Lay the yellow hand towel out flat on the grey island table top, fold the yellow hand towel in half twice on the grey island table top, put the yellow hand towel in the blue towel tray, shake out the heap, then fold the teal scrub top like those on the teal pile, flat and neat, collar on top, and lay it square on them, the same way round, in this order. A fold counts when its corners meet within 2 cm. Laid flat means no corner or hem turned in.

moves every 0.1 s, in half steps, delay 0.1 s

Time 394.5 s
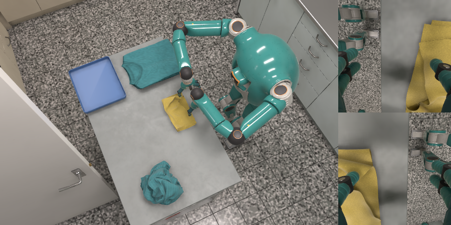C566 R528935480512599506591487540106t500438645i512561647m488561647e515877551 L541935447513599505409514460105t500562646i512440647m488440647e581883386

R499524499 L499528499
R499516499 L500518500
hold
L500500500
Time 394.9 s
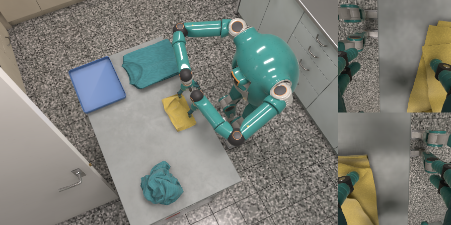C566 R527939479512599506591486540106t500438645i512561647m488561647e515879550 L541940447513599505409514460105t500562646i512440647m488440647e581885386

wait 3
R500502500 L500502500
R501506501 L500504500
R501510501 L500506500
R500510500 L500506500
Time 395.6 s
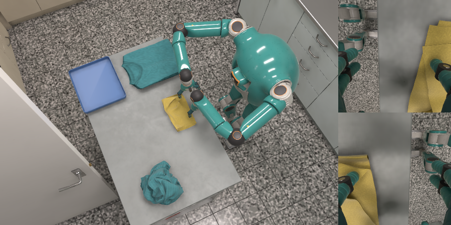C566 R528940479512599506591486540106t500438645i512561647m488561647e515879550 L541941447513599505409514460105t500562646i512440647m488440647e581886386

R500508500 L500506500
hold
R500504503 L501504499
R498504509t500500501 L504504496
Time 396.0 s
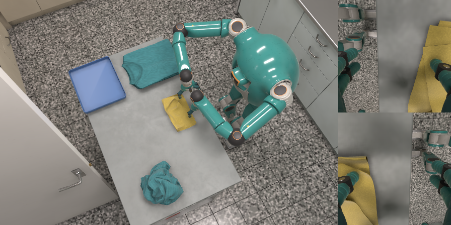C566 R528941479512599506591487540106t500438645i512561647m488561647e515880551 L541941447513599505409514460105t500562646i512440647m488440647e581886386

R496502513 L504502493t500499499
R497502516t500501501 L504502490
R495502517 L504502490
R495502514 L504502493
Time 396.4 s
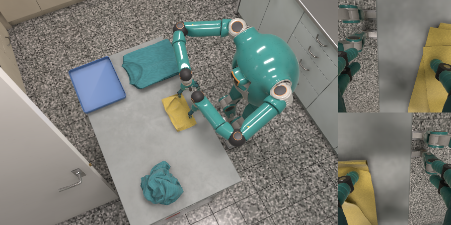C566 R527941482512599506591487540106t500438646i512561647m488561647e516880554 L542941446513599505409514460105t500562645i512440647m488440647e582886385

R495502514 L504502493
R497502516t500501500 L504502490
R497502516 L504502490t500500501
R497502516 L504502493
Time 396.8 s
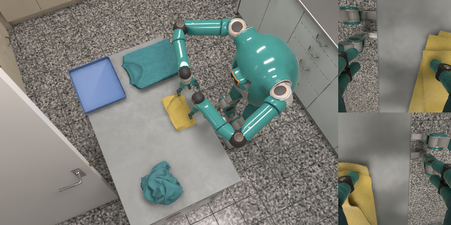C566 R526941485512599506590487540106t500438646i512561647m488561647e516879556 L543941444513599505409514460104t500561645i512440647m488440647e584886383

R497502516 L504502493
R495502514t500502500 L502502491
R496500510 L502502491
hold
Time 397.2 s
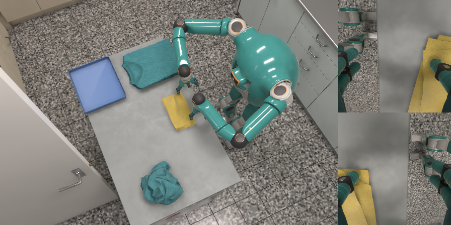C566 R525941488512599506591487540105t500439646i512561647m488561647e516879559 L544941442512599505409514460104t500561646i512440647m488440647e585886382

Rt500499500
R500500500t500499500
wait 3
R500476497 L500478500
R497452494499500501500 L497456497500500500500t500501500
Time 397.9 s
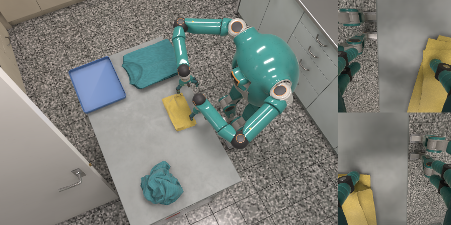C566 R525941488513599506591486540105t500439646i512561647m488561647e516878559 L544941442513599505409514460104t500561646i512440647m488440647e585885382

R476444479495502512500 L474444493495500512500
R456450463491502522500 L454446488491500522500
R445448453489500527500 L441446484489500527500
R447450457487500526500 L443450483488500525500t500499500
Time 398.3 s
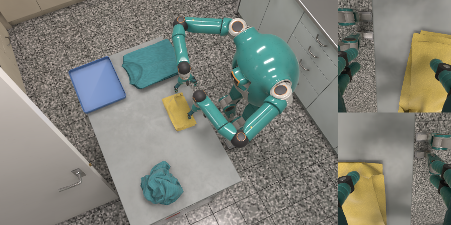C566 R520931484504600502592495540105t500439646i512561647m488561647e516873557 L539931440505600502409505460105t500562646i512440647m488440647e584879382

R468468473492500517500 L464466489492500515500
R488488492 L487488496497500506500
hold
hold
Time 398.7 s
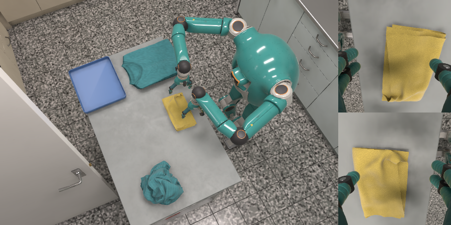C566 R513924478492600497591509540105t500439646i512561647m488561647e515870554 L530924438493600496409492460104t500561646i512440647m488440647e582874383

R501512501t500504500i500496500m500496500 L513512504503500494500
R503524503t500509500i500491500m500491500 L526524507505500488500
R504532501500500497500t500511500i500488500m500488500 L533528508506500487500
R504530501t500509500i500488500m500488500 L532524510506502487500
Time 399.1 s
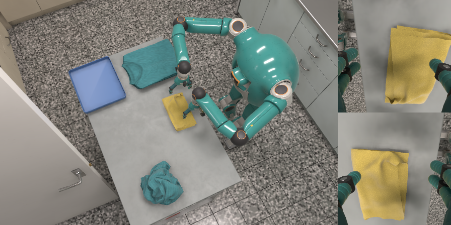C566 R513926478492600497591509540098t500442646i512557647m488557647e515871555 L533926439497600498409497460104t500561646i512440647m488440647e583876382

R504530501i500488500m500488500 L533524508506502487500
R503528503t500504500i500488500m500488500 L533524508505500486500
R503530503t500505500i500488500m500488500 L533526508505500486500
R501530501500498497500t500507500i500488500m500488500 L529526510506500487500
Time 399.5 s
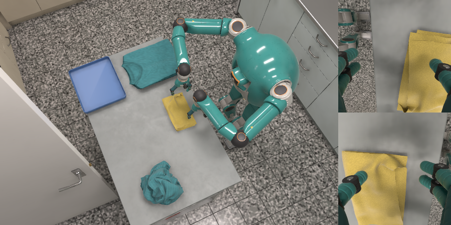C566 R514933478493600497591508540072t500452646i512541647m488541647e516875555 L541932441508600503409509460104t500561646i512440647m488440647e584881381

R501528501t500508500i500495500m500495500 L517528505
R500528503500500500500t500509500i500495500m500495500 L507530501
R501528501t500507500i500499500m500499500 L501530499
R500526500t500504499i500494499m500494499 L501526499
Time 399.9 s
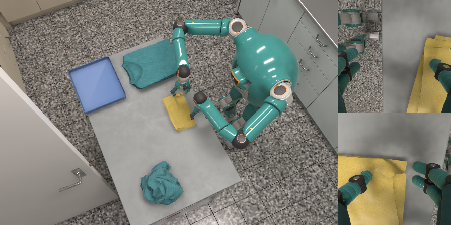C566 R514939479494600497591507540056t500460646i512533647m488533647e516878555 L545937442512599506409513461104t500561646i512440647m488440647e585884381

R499518499t500503500i500499500m500499500 L500516500
Rt500504500i500497500m500497500
R500500500t500512498i500493499m500493499
Rt500502500i500498500m500498500 Lt500501500
